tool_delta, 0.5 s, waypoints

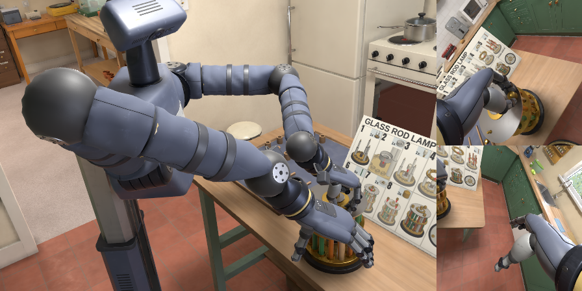R 142 552 541, 0 100 0, 100 0 -3, 96, tips 15 -12 123, 21 106 124, 4 106 125, -13 107 122, -28 104 102. L 249 688 826, 0 100 0, -99 0 -11, 13, tips 15 -31 124, 24 -59 126, 6 -59 125, -11 -43 56, -22 -41 51. Base. Camera 892, -5 49 87, 99 11 0

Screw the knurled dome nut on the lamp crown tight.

R500500500 L499500500500500534487t500479492i498513495m499508496r500500500l501501501 B500500499
